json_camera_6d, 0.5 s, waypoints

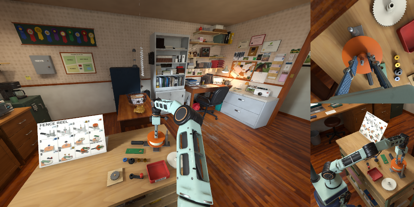R 8 254 865, 0 92 39, -1 39 -92, 35. Camera 683, 0 -92 -39
{"arm": {"position": [0.008, 0.254, 0.865], "rotation": [1.000, 0.005, -0.013, -0.014, 0.392, -0.920], "gripper": 0.035}}

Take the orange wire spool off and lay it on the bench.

{"arm": {"position": [0.001, 0.141, 0.812], "rotation": [1.000, 0.006, -0.012, -0.014, 0.392, -0.920], "gripper": 0.022}}
